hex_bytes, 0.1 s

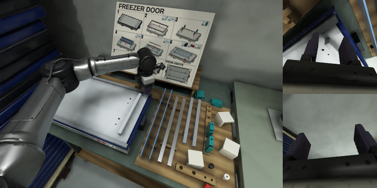R 392 320 -247, 0 100 0, 73 0 -69, 94. L 20 495 485, 0 100 0, 39 0 -92, 44. Base. Head 44 48. Camera 624, 0 74 67, 100 0 0

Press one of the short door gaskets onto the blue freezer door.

8008008008008008000008A88E28017F67F971A875800800800800800
